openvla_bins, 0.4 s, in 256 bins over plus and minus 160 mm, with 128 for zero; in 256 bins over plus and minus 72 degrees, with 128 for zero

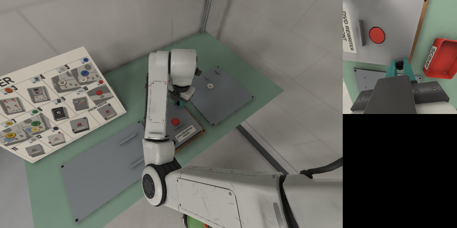R 36 -50 562, 0 44 90, -81 -53 26, 21. Base. Head -34 64. Camera 538, 0 -44 -90

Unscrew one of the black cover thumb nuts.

128 128 128 128 128 128 92 128 128 128 128 128
